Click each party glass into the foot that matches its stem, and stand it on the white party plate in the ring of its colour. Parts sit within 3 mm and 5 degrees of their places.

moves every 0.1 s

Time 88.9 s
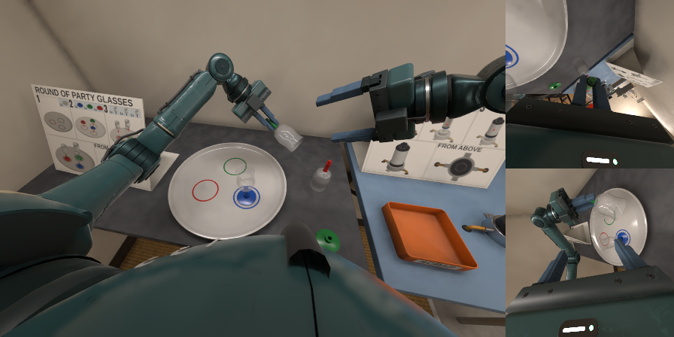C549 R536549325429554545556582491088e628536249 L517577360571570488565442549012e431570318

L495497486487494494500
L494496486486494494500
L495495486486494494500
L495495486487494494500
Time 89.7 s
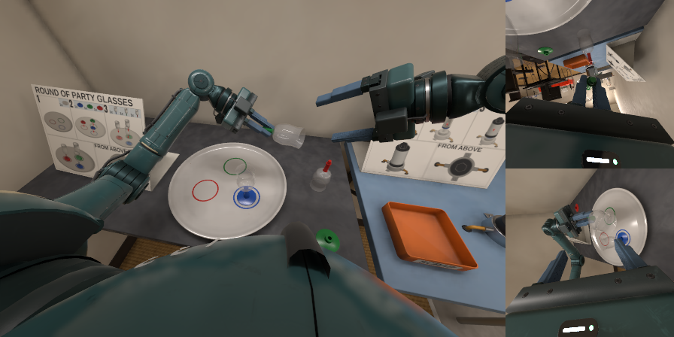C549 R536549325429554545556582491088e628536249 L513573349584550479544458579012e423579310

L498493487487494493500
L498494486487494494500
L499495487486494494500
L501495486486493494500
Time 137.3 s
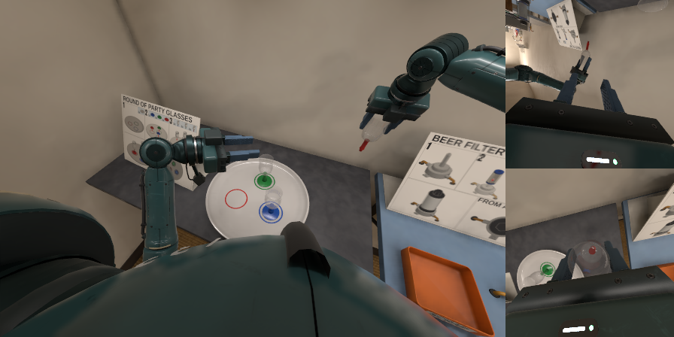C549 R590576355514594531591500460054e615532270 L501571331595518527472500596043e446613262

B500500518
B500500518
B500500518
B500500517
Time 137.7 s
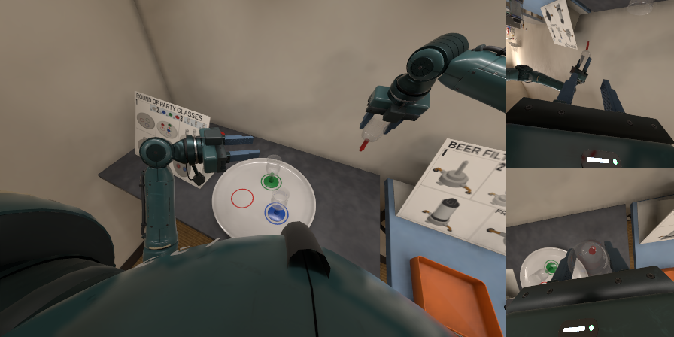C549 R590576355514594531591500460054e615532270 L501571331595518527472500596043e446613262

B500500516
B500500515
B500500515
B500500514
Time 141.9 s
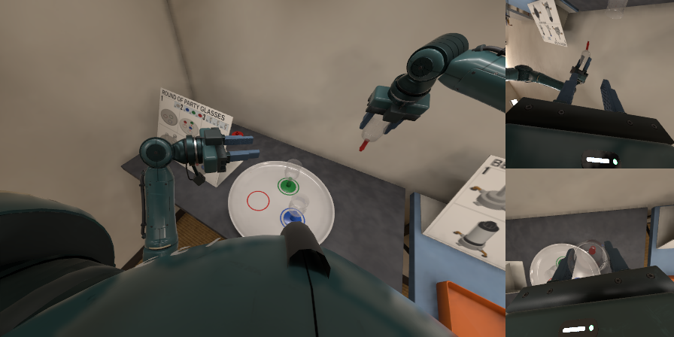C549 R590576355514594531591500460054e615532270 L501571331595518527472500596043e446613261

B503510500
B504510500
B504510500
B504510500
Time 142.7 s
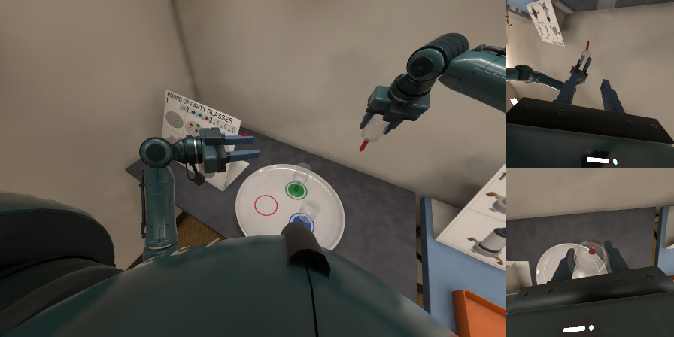C549 R590576355514594531591500460054e615532270 L501571331595518527472500596043e446613261

B503510500
B504510500
B504509500
B503509500
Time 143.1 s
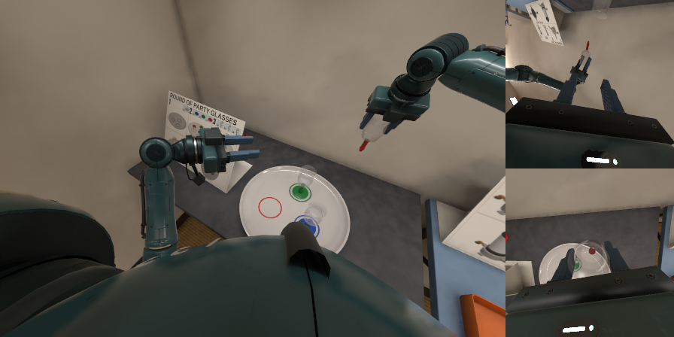C549 R590576355514594531591500460054e615532270 L501571331595518527472500596043e446613261

B503508500
B503508499
B503507500
B502507500
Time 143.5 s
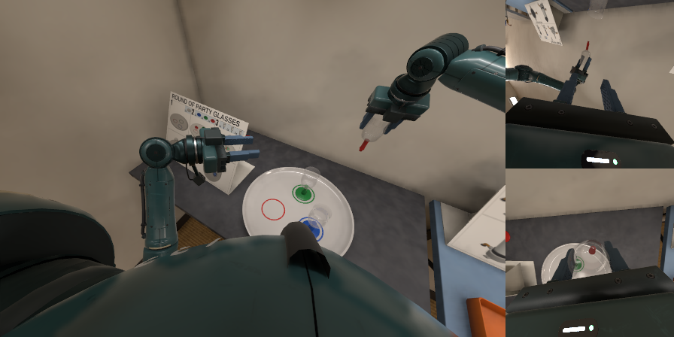C549 R590576355514594531591500460054e615532271 L501571331595518527472500596043e445613261

B502506500
B502505500
B502504500
hold
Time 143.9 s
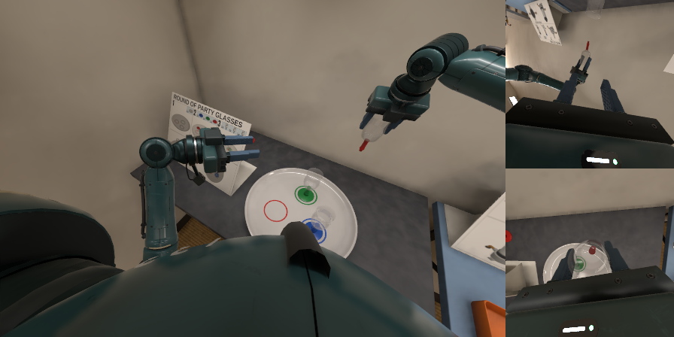C549 R590576355514594531591500460054e615532271 L501571331595518527472500596043e446613261

B501502500
hold
hold
hold
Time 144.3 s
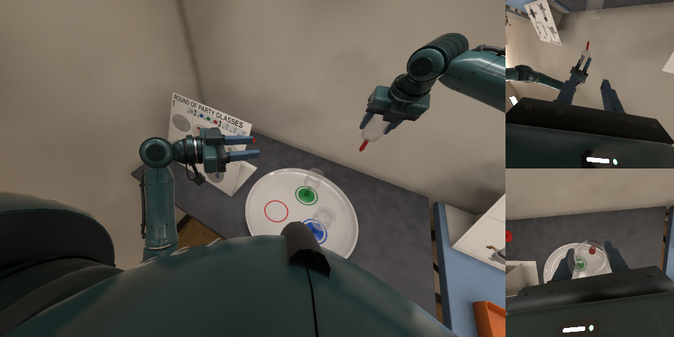C549 R590576355514594531591500460054e615532271 L501571331595518527472500596043e446613261

hold
B498495500
B496490500
B497491500
B497493500
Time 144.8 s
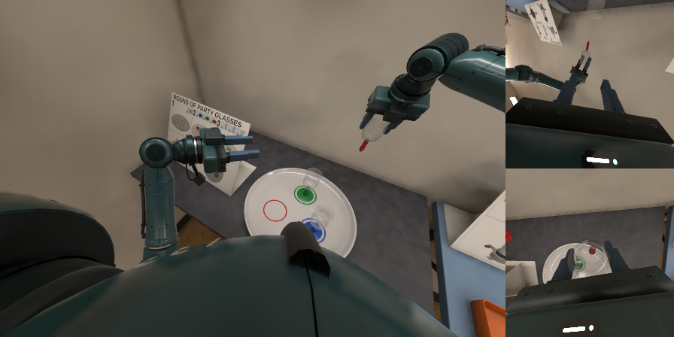C549 R590576355514594532591500460054e615532271 L501571331595518527472500596043e445613262

hold
hold
hold
hold
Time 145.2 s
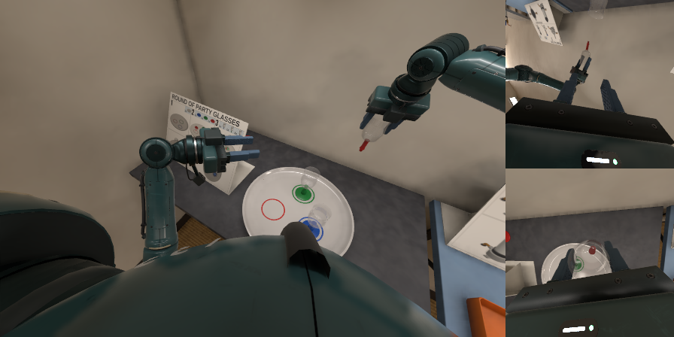C549 R591576355514594532591500460054e615532270 L501571331595518527472500596043e446613261

hold
hold
hold
hold
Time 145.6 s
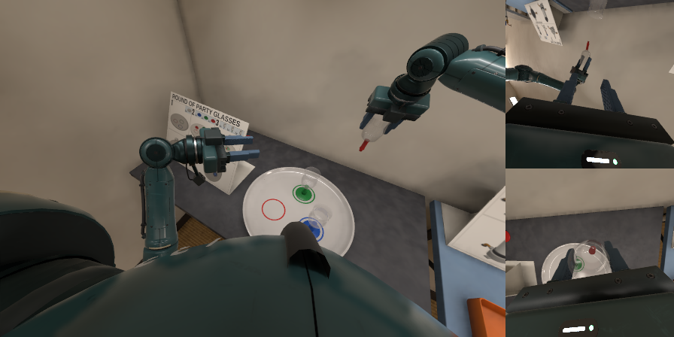C549 R590576355514594531591500460054e615532270 L501571331595518527472500596043e446613261

hold
hold
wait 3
L502500499500499500500
L505500497500498500500
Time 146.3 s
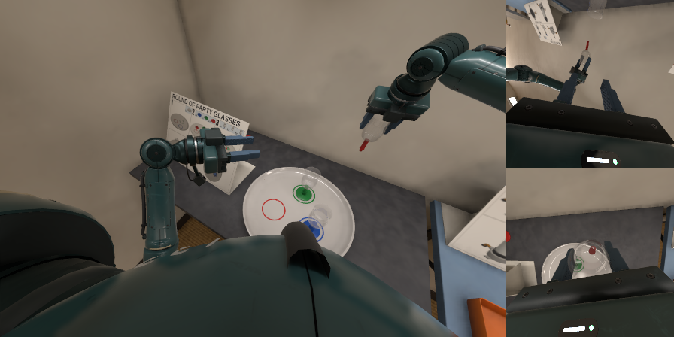C549 R590576355514594531591500460054e615532270 L502571331594518528471500596043e446613261

L508500495500496500500
L511500494500495500500
L514500492500494500500e504501484
L516500491500493500500e498501483
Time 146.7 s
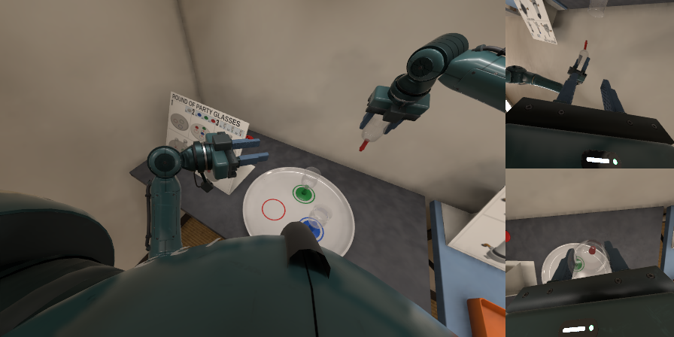C549 R590576355514594531591500460054e615532270 L507571328592518535464500593043e448613256

L515500491500493500500e496501484
L512500492500494500500e498501487
L509500495500496500500e498501491
L507499496500497500500e497500495
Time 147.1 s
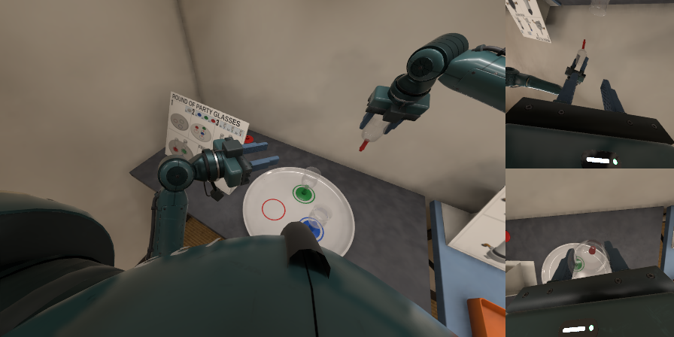C549 R590576355514594531591500460054e615532270 L511571325589518543457500590043e447614250

Le497500498
hold
hold
B499502500
B497509500
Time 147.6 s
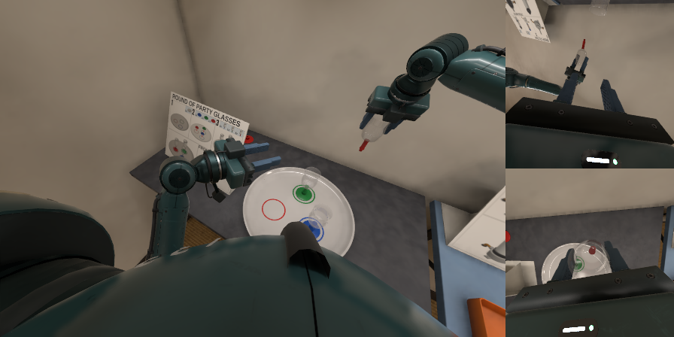C549 R590576355514594531591500460054e615532270 L512571325588518543456500590043e446614250

B495517500
B495521500
B495518500
B497510500
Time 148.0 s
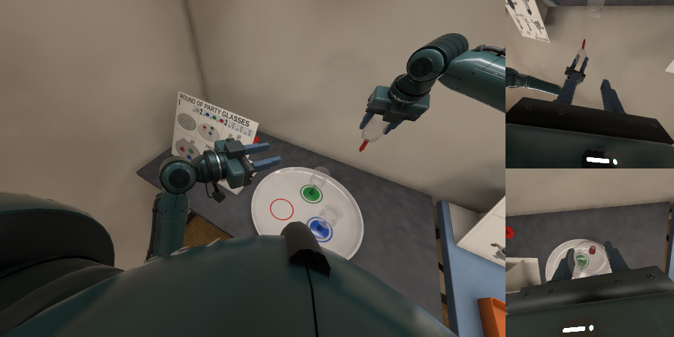C549 R591576355514594531591500460054e616532270 L512571325588518543456500590043e447614250

B500503500
B502502500
B502505500
B503510500
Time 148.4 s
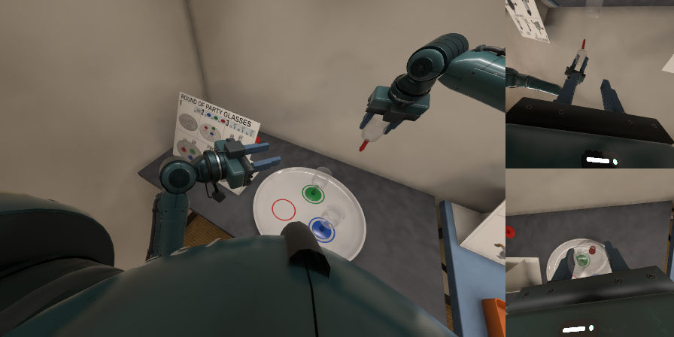C549 R590576355514594531591500460054e615532270 L512571325588518543456500590043e446614250

B504514500
B505517500
B506519500
B507522499
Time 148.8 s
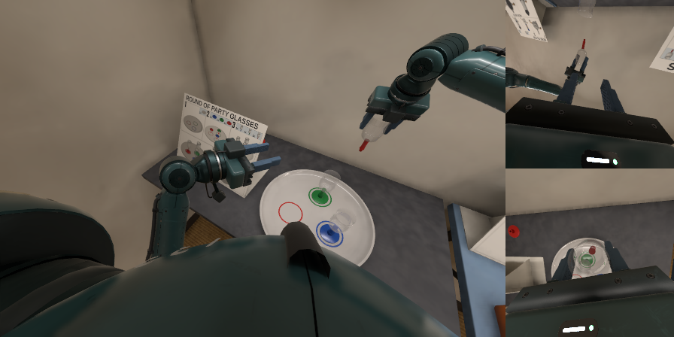C549 R590576355514594531591500460054e615532270 L512571325588518543456500590043e447614250

B508525499
B509527500
B510529500
B510531500
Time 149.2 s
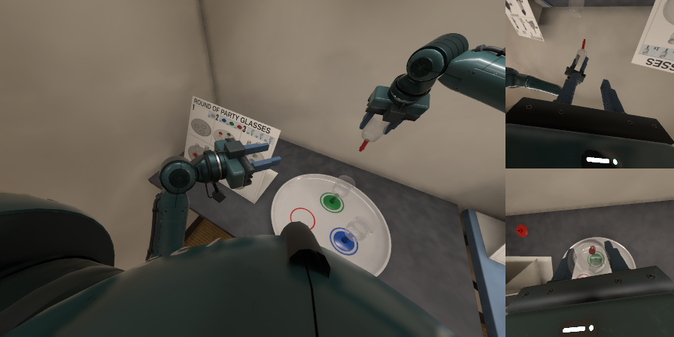C549 R590576355514594531591500460054e615532270 L512571325588518543456500590043e447614250

B510533499
B511534499
B512535500
B512536500
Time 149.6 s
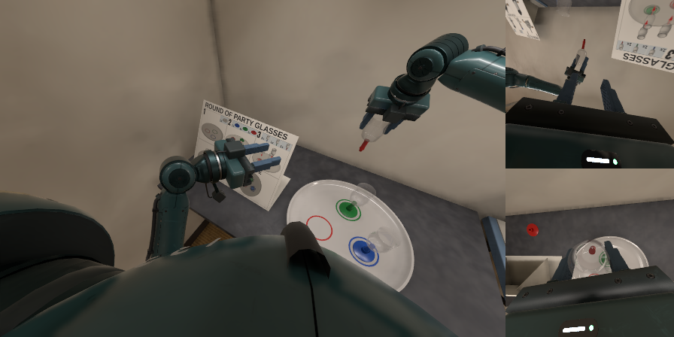C549 R590576355514594532591500460054e615532271 L512571325588518543456500590043e447614250

B512537499
B512538499
B512538500
B512538500
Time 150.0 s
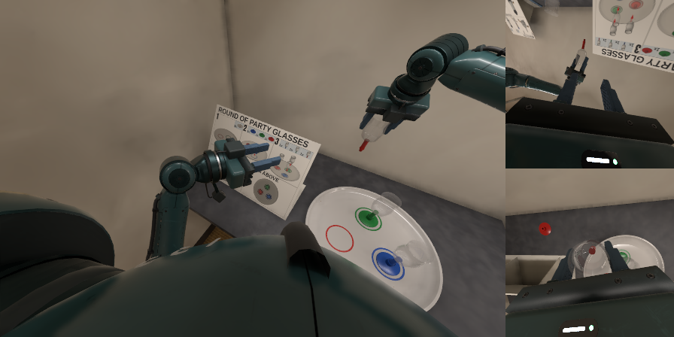C549 R590576355514594531591500460054e615532270 L512571325588518543456500590043e447614250

B512537499
B512536499
B511535500
B511534500
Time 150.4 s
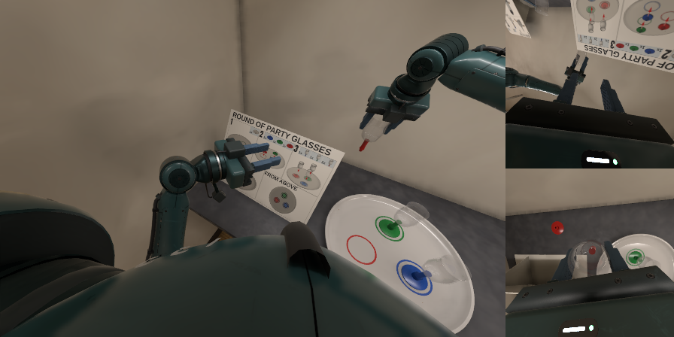C549 R590576355514594531591500460054e615532270 L512571325588518543456500590043e447614250

B511533499
B510531499
B509529500
B508526500
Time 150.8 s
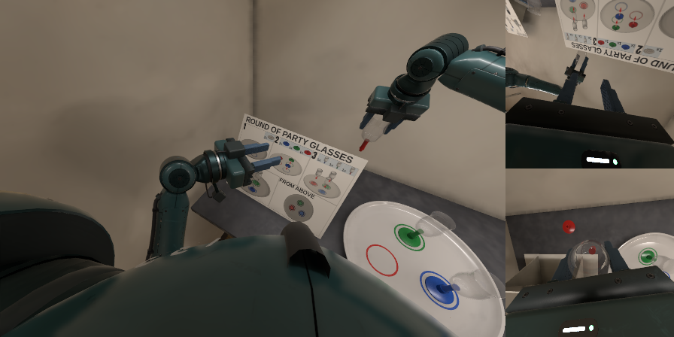C549 R590576355514594531591500460054e615532270 L512571325588518543456500590043e447614250

B508524500
B507521500
B506518499
B505516499
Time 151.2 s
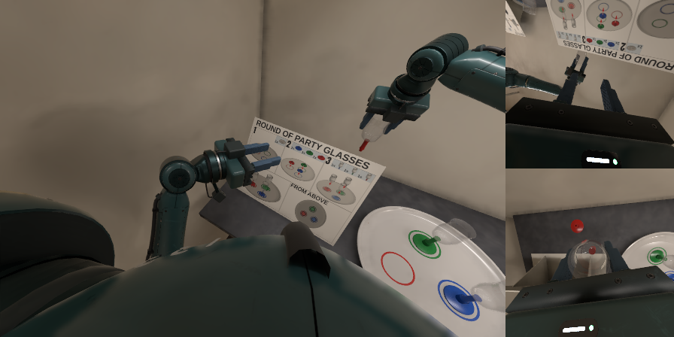C549 R590576355514594531591500460054e615532270 L512571325588518543456500590043e447614250

B504513500
B503509500
B502506500
hold
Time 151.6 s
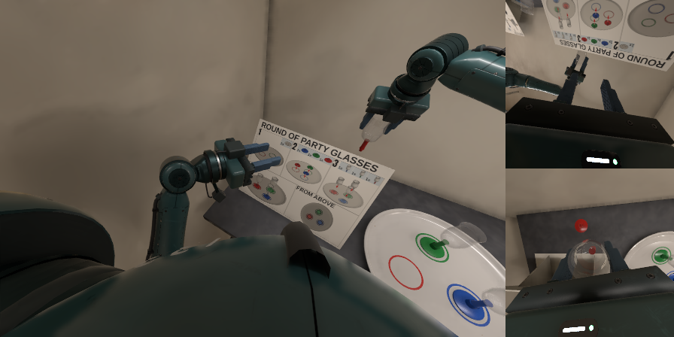C549 R590576355514594531591500460054e615532270 L512571325588518543456500590043e447614250

hold
hold
hold
hold
hold
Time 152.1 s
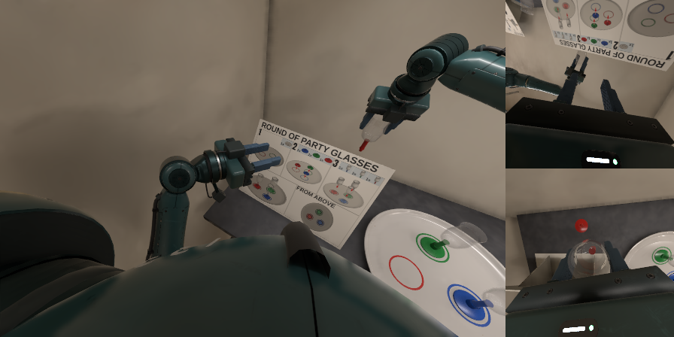C549 R590576355514594531591500460054e615532270 L512571325588518543456500590043e447614250

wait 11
R499502505500499500500
R499505511
R499509517500498500500
R499511522500497500500
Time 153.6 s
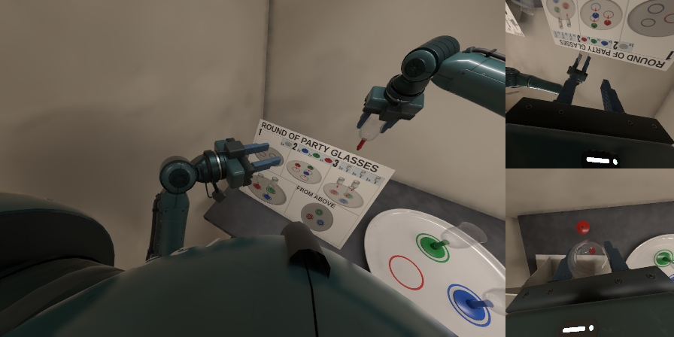C549 R590578358513594531592500461054e613533273 L512571325588518543456500590043e447614250

R498515527500496500500
R496518530501495500500
R496521529501495500500
R497522526500495500500
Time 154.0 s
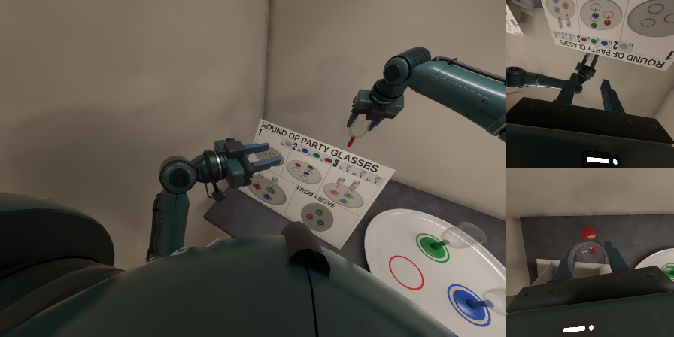C549 R589584370511594532594500466054e605536281 L512571325588518543456500590043e447614250

R498523522500495500500
R499523519501495500500
R500525514501496499500
R499526508500496499500
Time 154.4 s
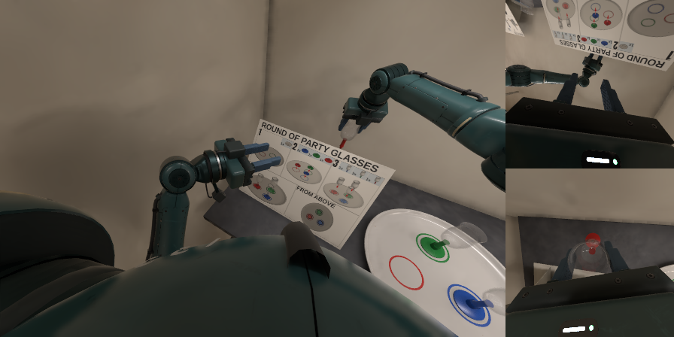C549 R589596379509594533596500474054e597542287 L512571325588518543456500590043e447614250

R499528505
R501530504
R501532504e490512503
R500532503
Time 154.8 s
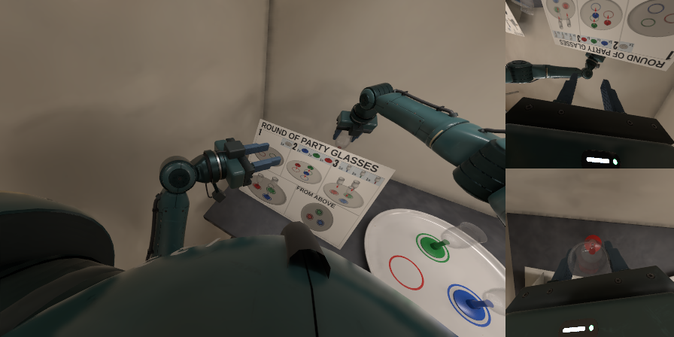C549 R589608381508594533597500476054e592547289 L512571325588518543456500590043e447614250

R499529502
R500525501
R500519501
R499514500
